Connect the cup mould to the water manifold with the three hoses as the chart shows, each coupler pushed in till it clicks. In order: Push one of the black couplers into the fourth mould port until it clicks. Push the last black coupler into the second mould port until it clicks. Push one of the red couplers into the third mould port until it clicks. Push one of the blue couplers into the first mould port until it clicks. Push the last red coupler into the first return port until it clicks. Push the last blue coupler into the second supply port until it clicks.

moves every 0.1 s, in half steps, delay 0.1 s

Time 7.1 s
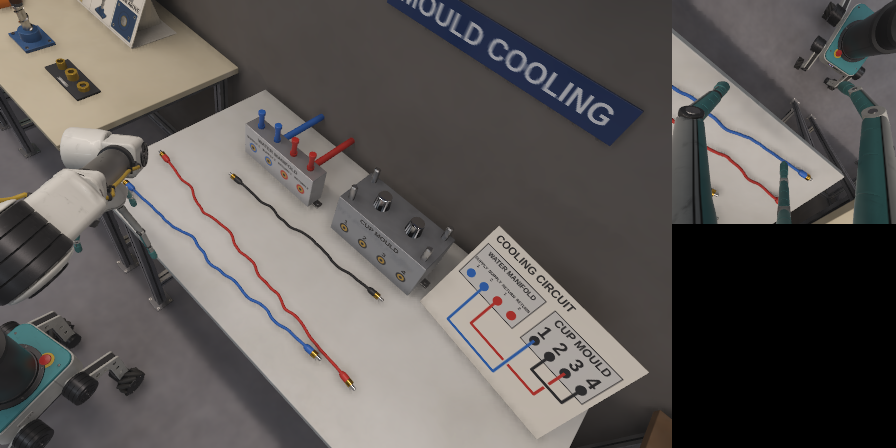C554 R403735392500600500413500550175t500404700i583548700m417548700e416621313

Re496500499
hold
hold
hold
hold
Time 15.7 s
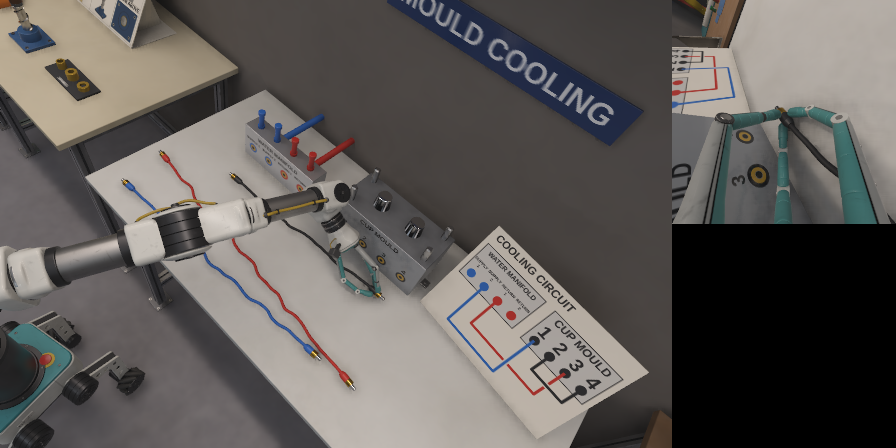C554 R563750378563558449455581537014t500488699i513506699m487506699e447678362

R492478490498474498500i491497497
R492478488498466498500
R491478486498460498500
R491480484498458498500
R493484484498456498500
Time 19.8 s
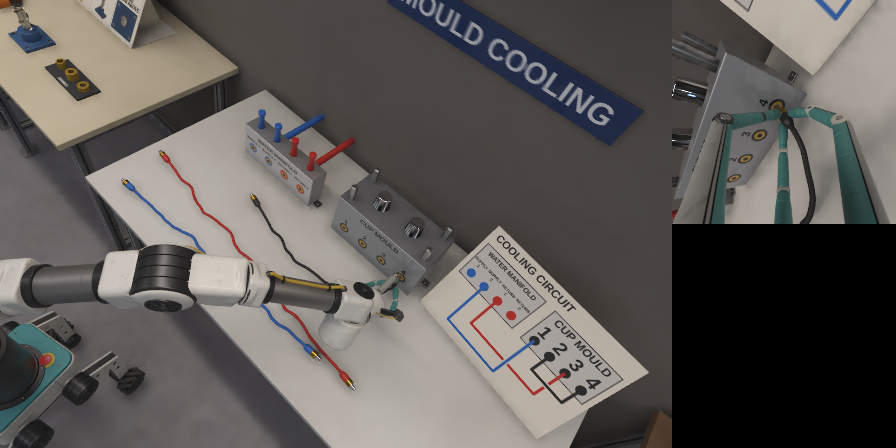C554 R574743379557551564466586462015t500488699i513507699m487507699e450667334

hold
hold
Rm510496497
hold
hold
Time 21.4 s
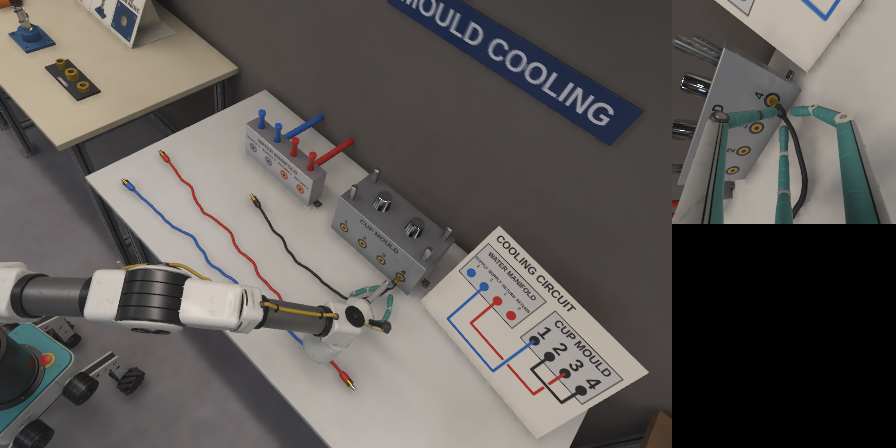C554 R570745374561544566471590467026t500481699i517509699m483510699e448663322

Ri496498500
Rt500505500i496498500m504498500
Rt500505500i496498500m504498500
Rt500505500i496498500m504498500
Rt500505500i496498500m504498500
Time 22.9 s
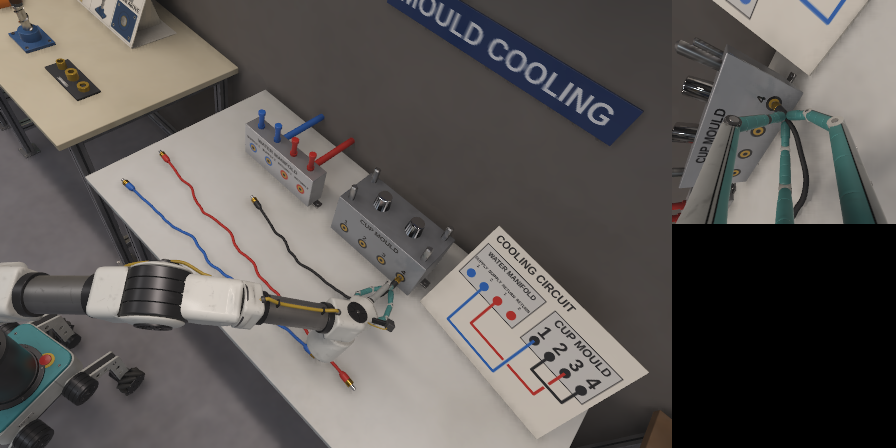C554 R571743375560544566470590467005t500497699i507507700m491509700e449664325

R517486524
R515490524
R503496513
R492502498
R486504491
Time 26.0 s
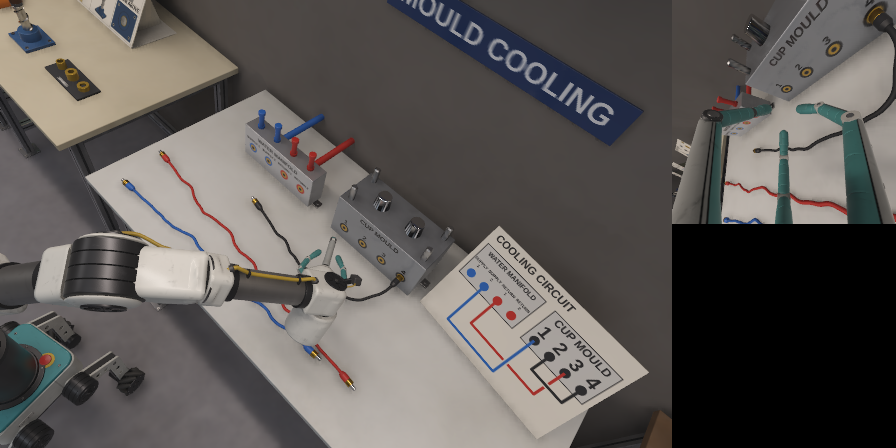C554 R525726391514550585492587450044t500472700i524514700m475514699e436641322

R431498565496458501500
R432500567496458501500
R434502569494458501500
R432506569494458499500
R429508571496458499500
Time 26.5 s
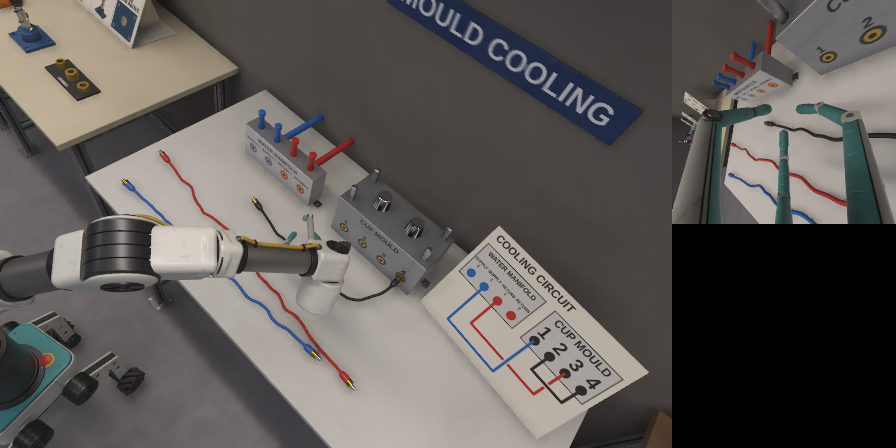C554 R509727406487554583509584447044t500472700i524514700m475514699e439643332

R431516571496458499500
R435522574496458499500
R441532575497458497500
R443540572497460497500
R452544561497464497500
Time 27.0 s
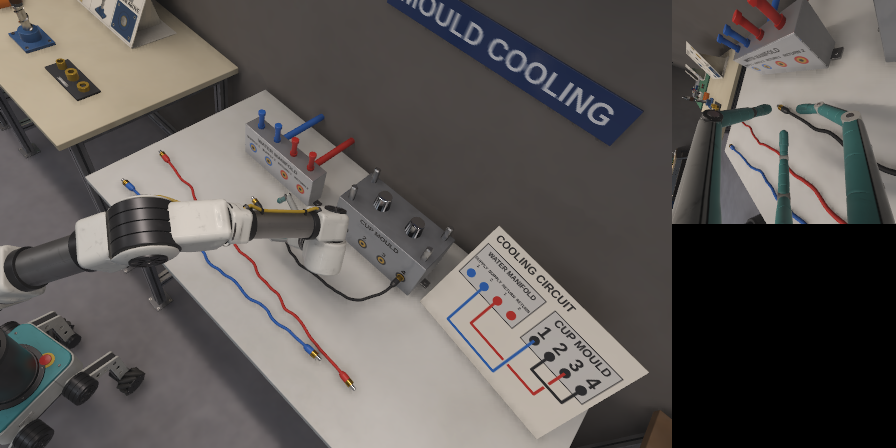C554 R494733422462557573527582450044t500472700i524514700m475514699e442651347

R459546548496470499500
R468544536498480500500
R476542525500490500500
R482530515500496498500
R489520506
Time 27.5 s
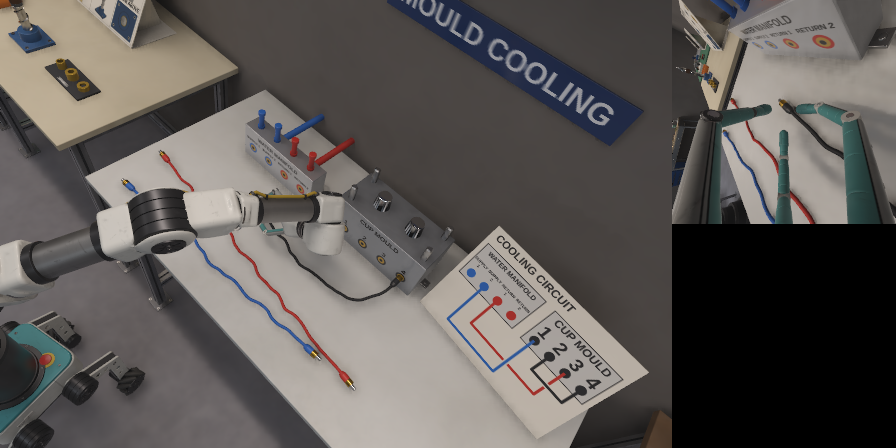C554 R488743429452558565534581453044t500472700i524514700m475514699e444659356

R491510502
R494504501500500500500
hold
hold
hold
R490498506t500506500i495497500m504498500
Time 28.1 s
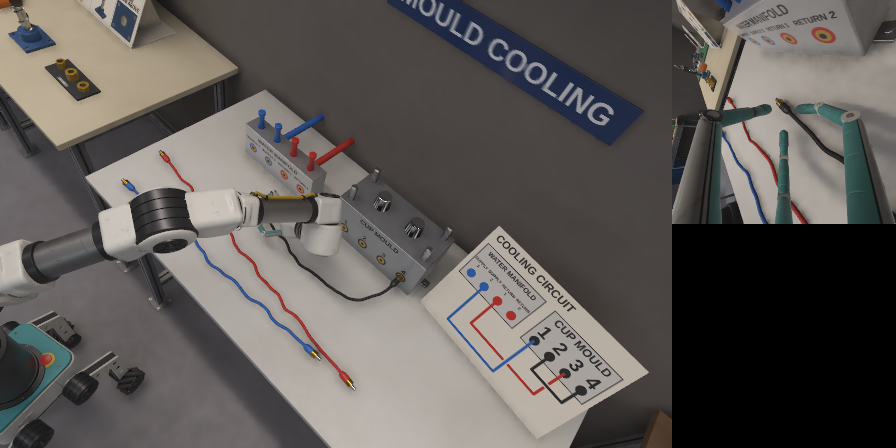C554 R487745430452559565535581453044t500472700i524514700m475514699e444660357

R482502515
R474506527t500505500m504498500
R470512532500498500500t500503499i497498499m503498499
R470518534t500507498i492495498m508496498
R472522533t500501500i499500500m501499500
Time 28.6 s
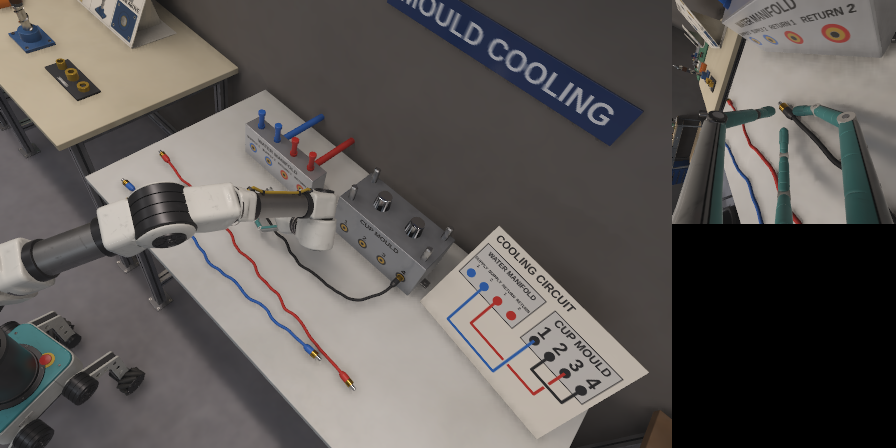C554 R483748435451559565535581453028t500480699i517510699m482511698e442660360

R476524525t500498501i502501501
R482528515e509528506
R489524506e511530505
R496518499e509528504
Re509524506
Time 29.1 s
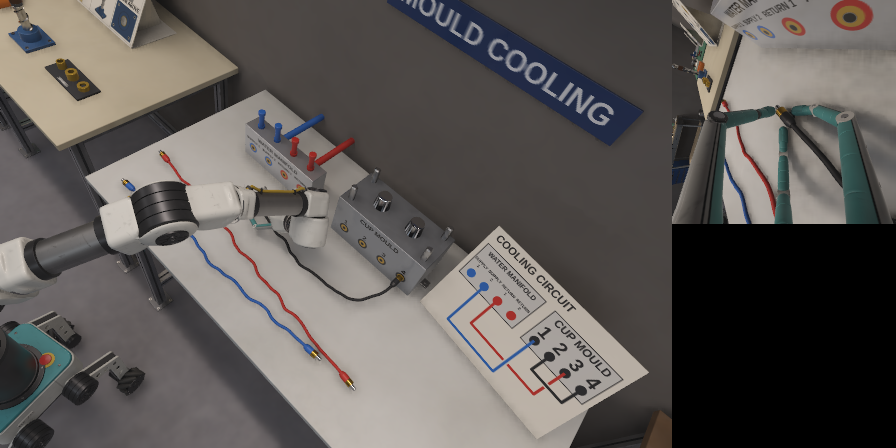C554 R480753439451558565535581453029t500478700i518508699m481508699e443662362

R496506499i501504501m500504501
Rt500503500i498503501m502503501
Rt500505500i496501501m504502501
R496504501t500505500i495501501m504502501
Rt500505500i495501501m505502501
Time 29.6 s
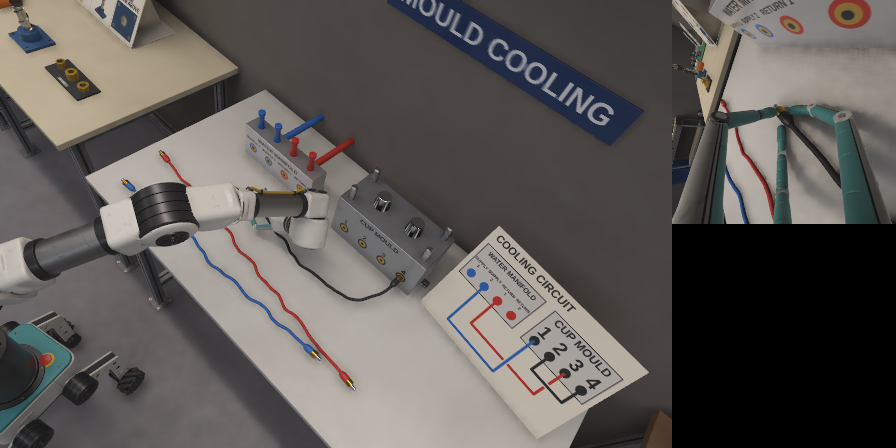C554 R480754439451558565535581453021t500483700i515505699m484505699e443662362

Rt500505500i495501501m505502501
Rt500501500i494500500m505501501
Rt500503499i495501499m504502499
Rt500507497i491498496m508499497
hold
Rt500506498i492499497
hold
Ri492498498
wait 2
R496498499
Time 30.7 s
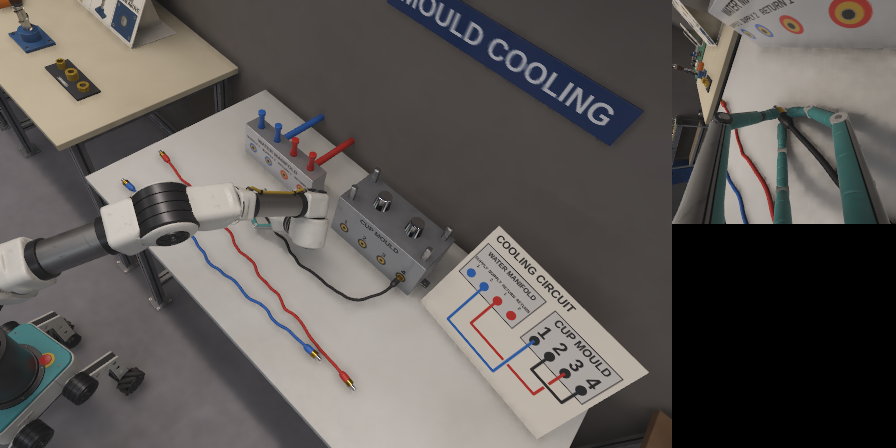C554 R480754439451558565535581453015t500486699i513504699m486504699e443663362

R496494499
R496490499
R496486499
R498480498
R499474496t500503500m508497498
R501466494t500502500i491497497
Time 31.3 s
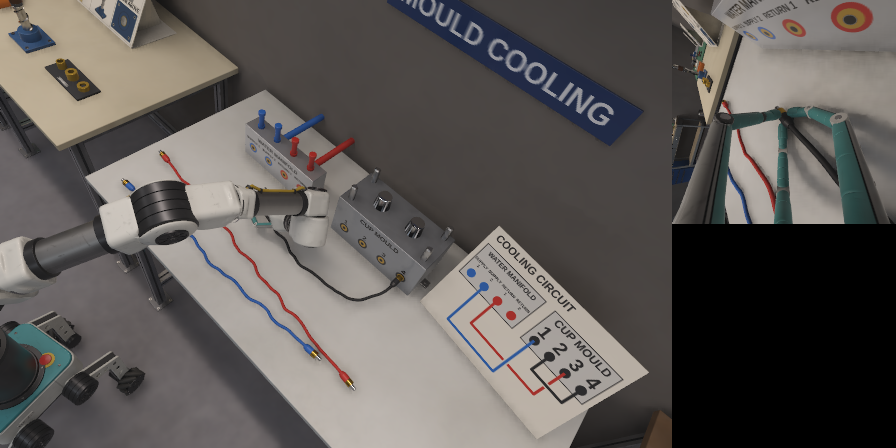C554 R480751439451558565535581453014t500488699i513505699m486506699e442661361

R505456489500504500500
R510446482500510500500m509497497
R516440473502518500500
R525440462504528501500
R533442454504538501500m508497497
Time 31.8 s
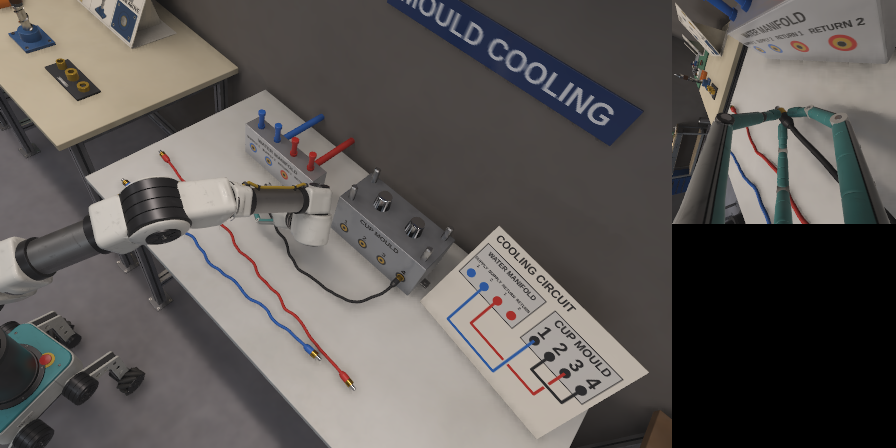C554 R484741435458558570530582451014t500488699i513505699m486506699e440652355

R539450443503542503500
R542458438503544503500
R547468435504544501500e490468426
R549474435504544501500t500501499e492476416
R549480435504544501500e493482419
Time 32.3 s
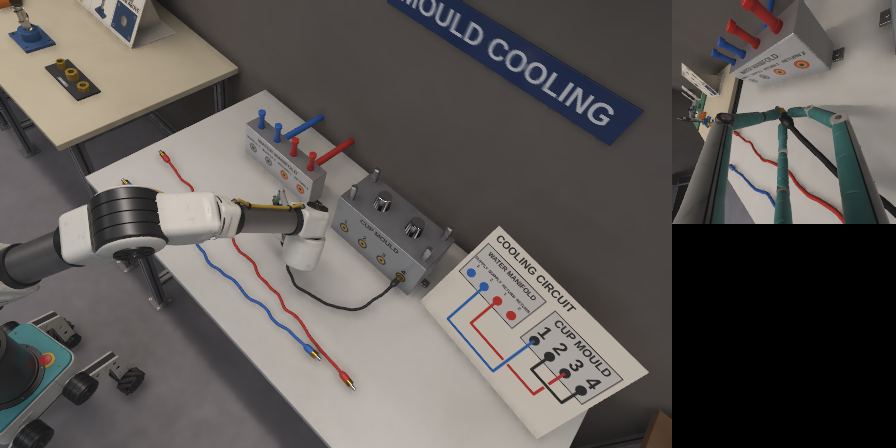C554 R496732423483555582511584446014t500488699i513505699m486505699e436640338

R549486433504544501500
R549492433504544499500
R549496435502544498500
R549500437502544498500
R550502439502544498500
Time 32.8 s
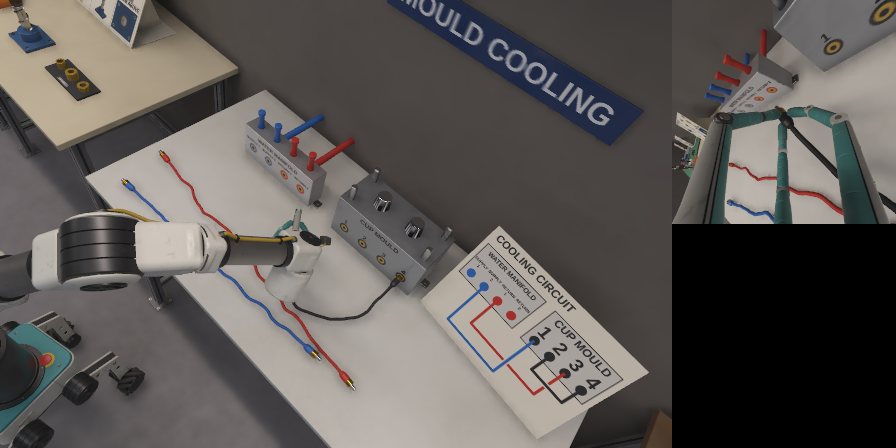C554 R510731408511552585493585448014t500488698i513505699m486505699e433636324

R552508442504546499500
R555512444504546499500
R557518445504546499500
R556522449503544497500m509497497
R558526457503544497500i491497497
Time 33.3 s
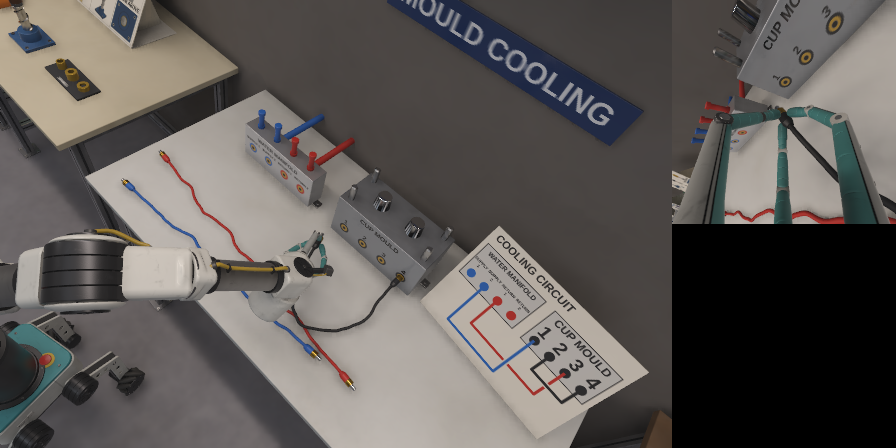C554 R524734396540549577477587456014t500488698i513505699m486505699e432637315

R560530470503542497500
R564532489502536498500
R564530508502528498500
R553524522
R537518527500508498500m509498497
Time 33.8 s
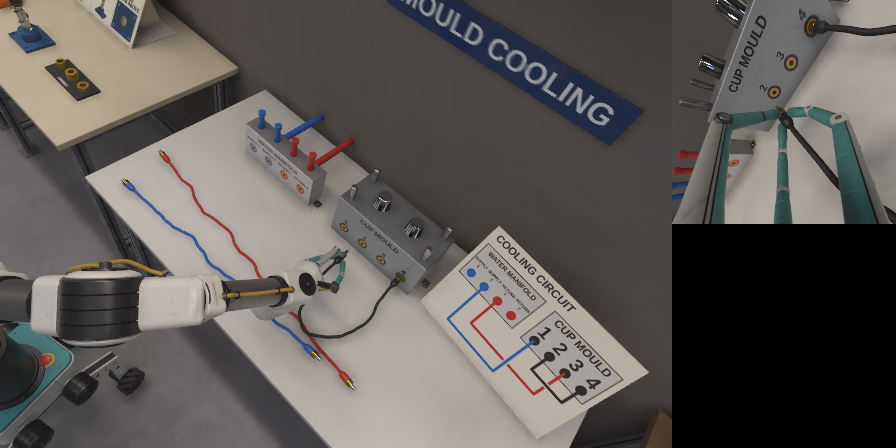C554 R540741393558548566468588465014t500488698i512505699m486505699e438647311

R522508523
R511504517
R506500510i491498497
R503498507
hold
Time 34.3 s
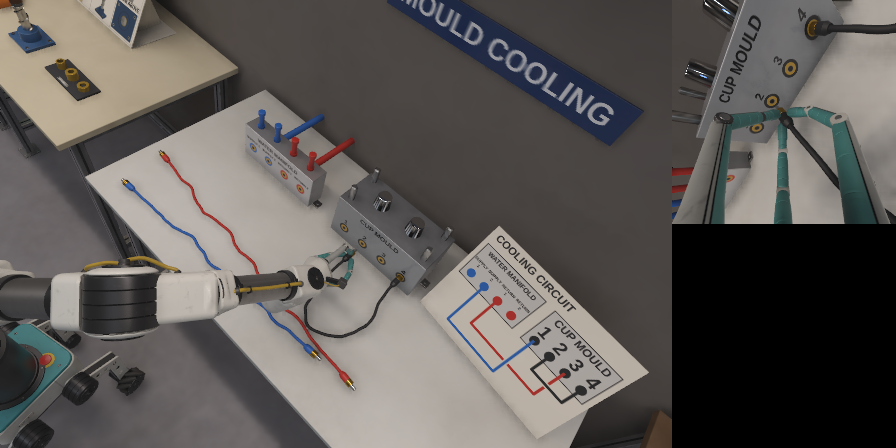C554 R544743397559547565468588465014t500488698i512505699m486505699e441649315

hold
hold
hold
R503494507500500502500
R507494516497498503500
R509496523i491497497
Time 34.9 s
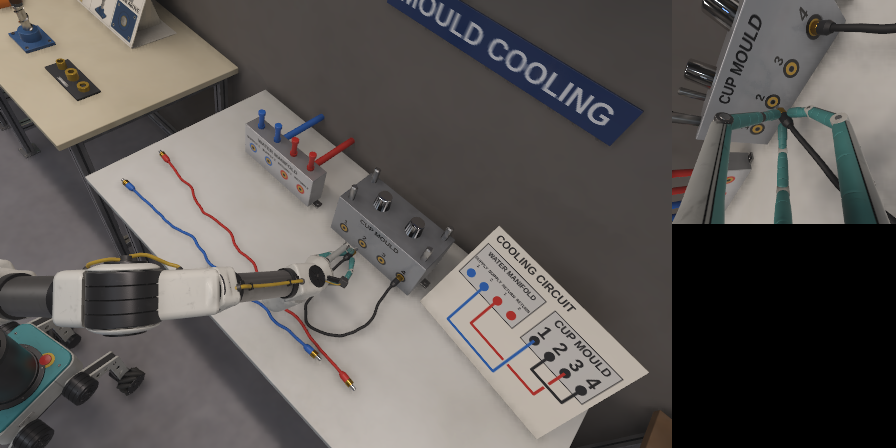C554 R545743398559548565467588465014t500488698i512505699m486505699e441648319

R509498523498498502500
R511498517
R511496515
R511496515
R510496512
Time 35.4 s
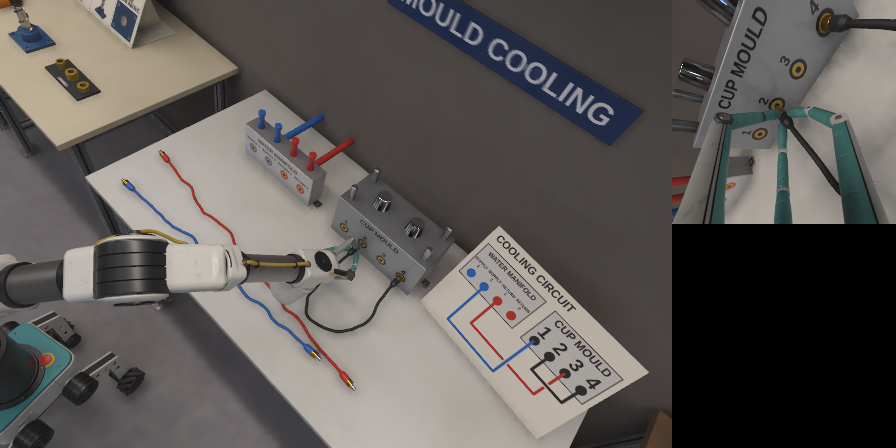C554 R548743403558549565467587463014t500488698i512505699m486505699e442649327

R508496512
R506496511
R504496509
hold
Ri490498497
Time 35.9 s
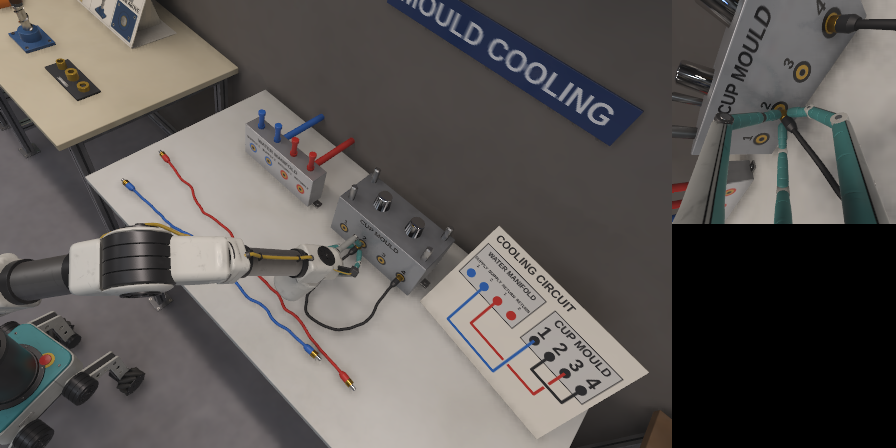C554 R550743405558549565467587463013t500489698i513505699m486505698e442649330

hold
hold
R495498497502500498500i495499498m504499499
R489498494505500497500i500499500m501500500
R481500482505502495500t500499500i501500500m499501500
R471504471505502495500t500498500i501501500m499501500
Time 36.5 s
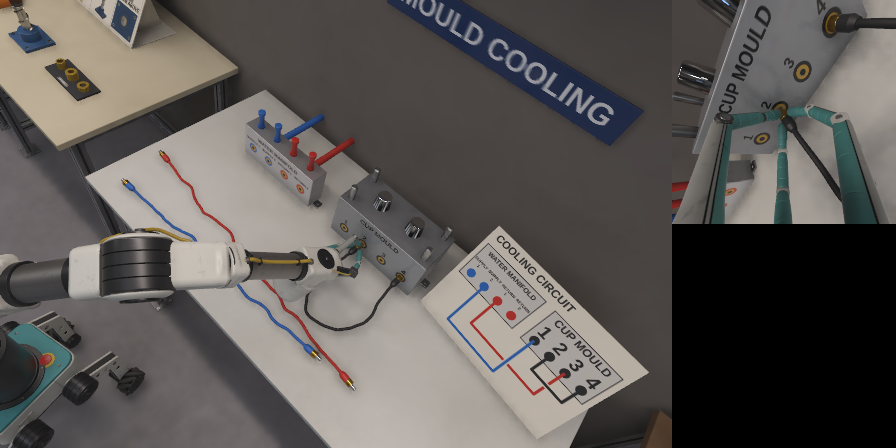C554 R549744404559547566468588465015t500489698i514505700m485505699e443651325

R466504466505502495500t500497500i501502500m498501500e506538405
R468506468505500495500t500495500i504504500m497502500e505544411
R478504481t500495501i503504500m498503500e505536442
R488502491502500498500t500496501e504520480
Rt500497501m500502501e505508505
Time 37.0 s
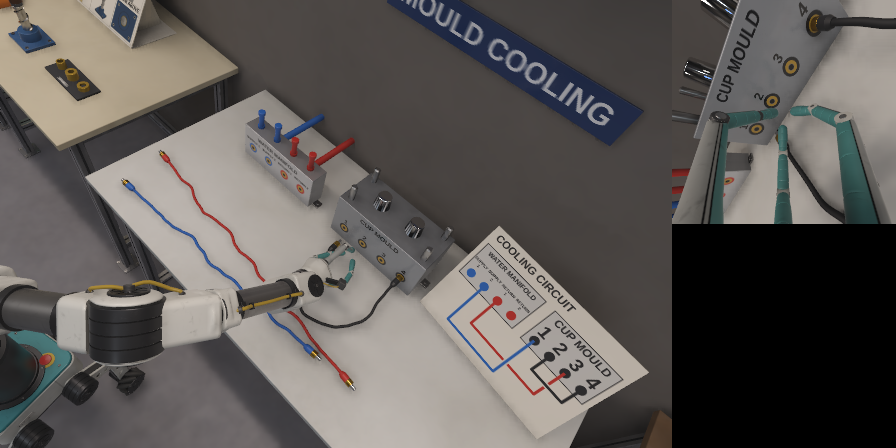C554 R544745399560544567470590468025t500482699i517509699m483509699e443657307

Rt500501501i497499500m502500501
Rt500504500i496498500m504499500
Ri496498500m505498500
Rt500505500i496498500m505497500
Rt500504500i496498500
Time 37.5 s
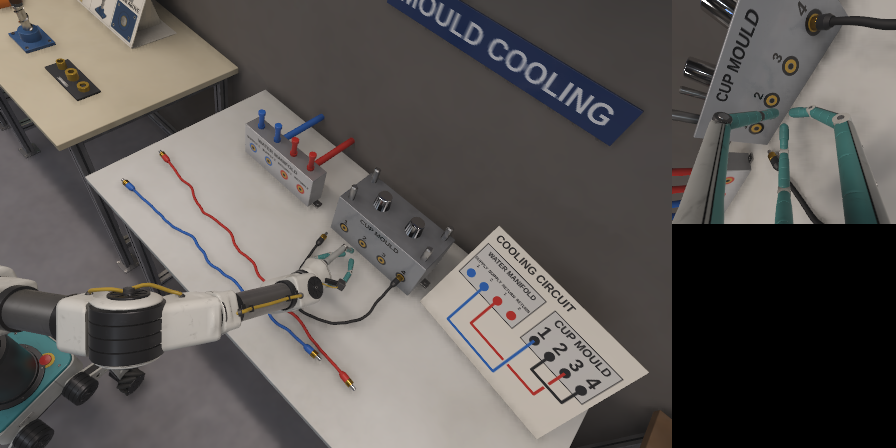C554 R544745398560544567470590468016t500486699i513507699m488507700e443657307

Rt500504500i496498500m504497500
Rt500505500i496498500m504497500
Ri496498500m505498500
Rt500504500i496498500m505498500
Rt500505500i496498500m505498500
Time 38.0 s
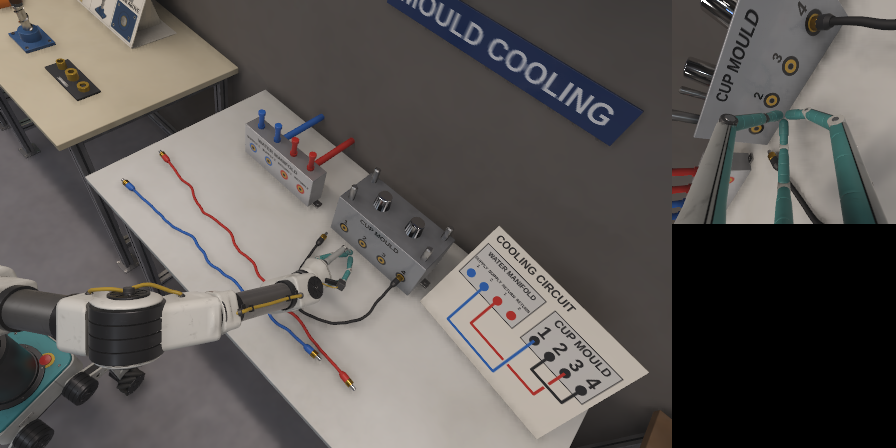C554 R544745398560544567470590468002t500493699i507504699m494504700e443657307

R496494499t500505500i496498500m504497500
R499490504t500502499i497499499m503498499
R504488509t500508496i489493495m512493494
R507486514t500516494i480488491m520488490
R509486516t500521491i474485487m526484486
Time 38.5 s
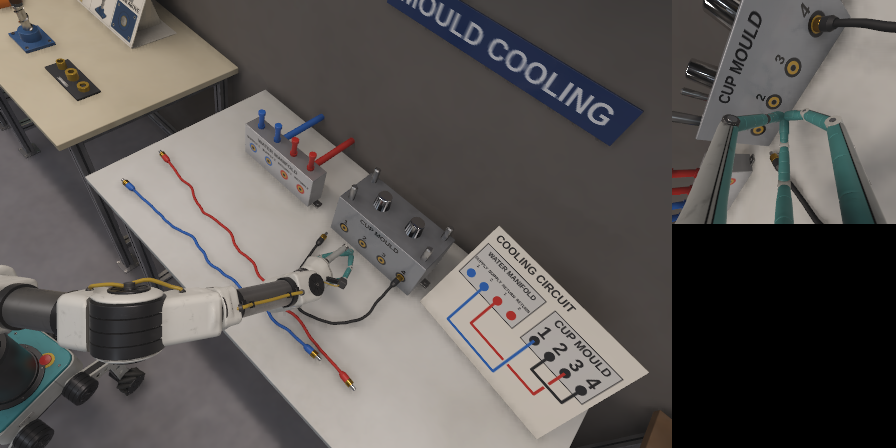C554 R545744400560544567470590468000t500495699i505503699m496503700e443656310

R509486514t500520492
R510488512
R510490512
R506490510
R495498497
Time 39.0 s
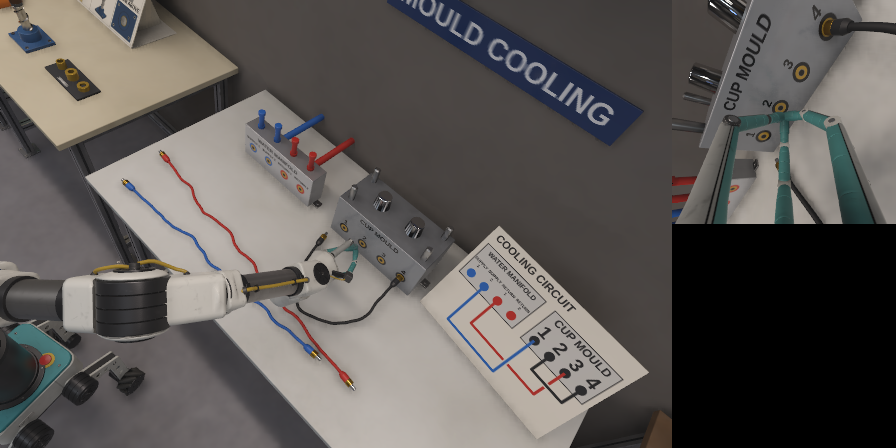C554 R548742403560544567470590468000t500496699i504503699m497503700e443654317

R483504484
R479508475
R478506479
R485502486
R489500494
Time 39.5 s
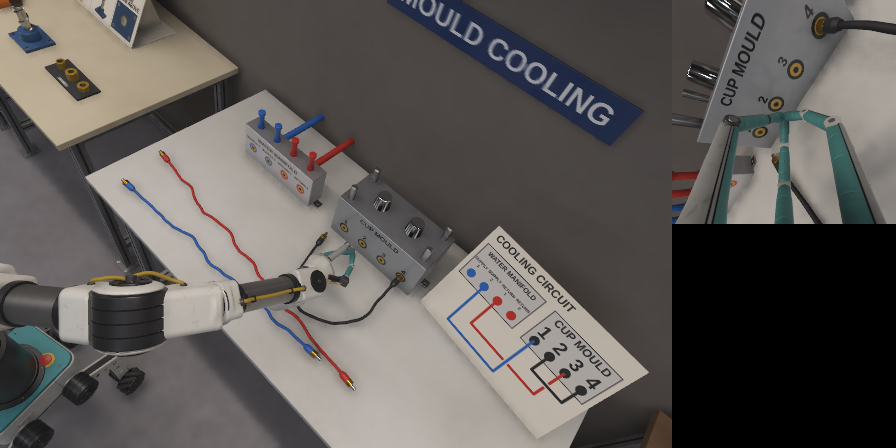C554 R545744400561544567470590468000t500496699i504503699m497503700e443655310

hold
hold
R492486498498498500500t500518492i476486487m525485487
R485474501498494502500t500508495i486492492m514491492
R467464503493490505500t500490499i505503498m494502498
R447464507490488508500t500478501i518511500m481510500
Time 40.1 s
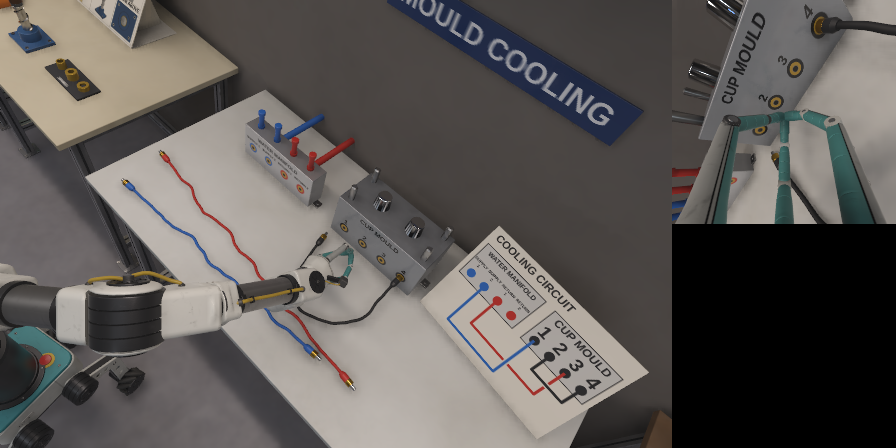C554 R544742399559544567470590467000t500495698i505502699m496503699e441650314

R426472510487484512500t500478502i519512501m480512501
R415484514485480511500i515509502
R415500514485480511500
R426510512486484509500e484474535
R441520508490490506500e497496503
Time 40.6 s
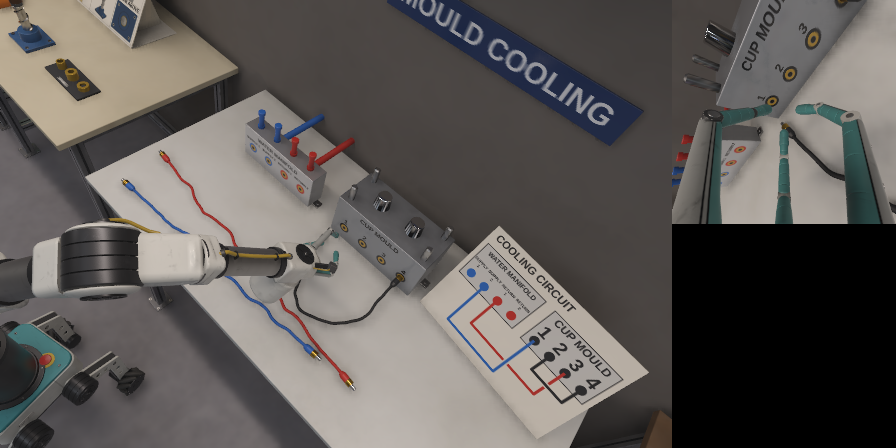C554 R527739402546555569469583454043t500472700i524514700m476514699e433636325

R455522509e507510487
R471522504e513518487
R483516504e514518493
R489510502e513516499
R494504501e511514505
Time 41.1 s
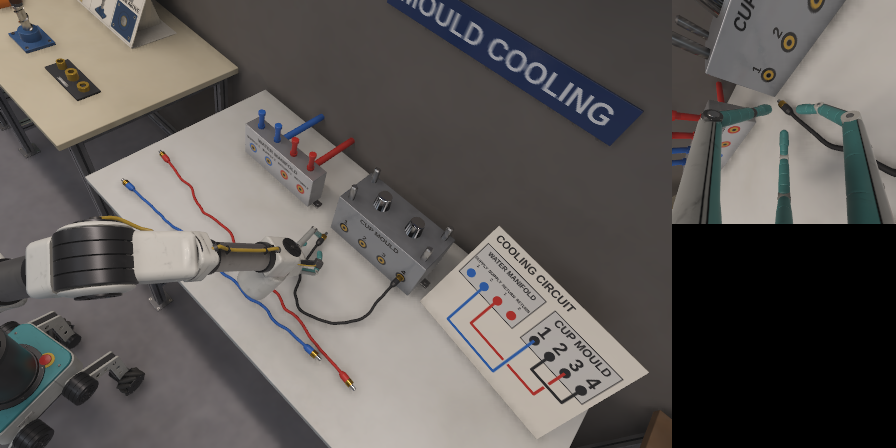C554 R520744404543558569469581451043t500472700i524514700m476514699e433637322

Re509510506
hold
hold
hold
hold
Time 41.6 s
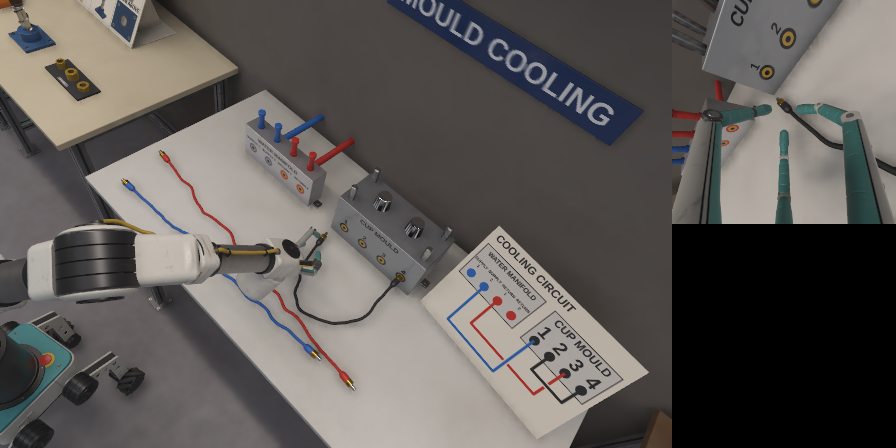C554 R520745404543558569469581451043t500472700i524514700m476514699e434637321

R498498500
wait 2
R502500509t500505500i496497500m504497500
R508502520500498500500
R516506530t500505500i496497500m504497500
R519510533t500503499i496498499m504498499
R522516531500498500500t500506498i492496498m508496498
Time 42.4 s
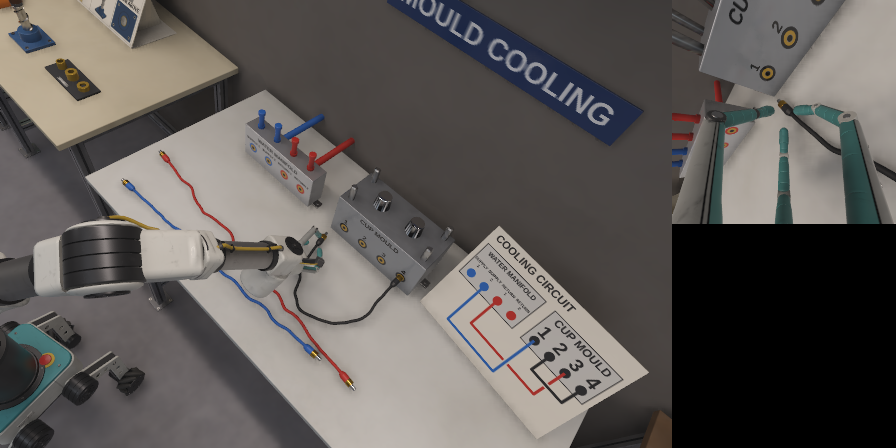C554 R522746408542558569469581450033t500477700i520511700m480511699e436639327

R520522529t500501500i499500500m501500500
R515526524t500499501i502501501m498501501
R511526517
R505522507
R500516502
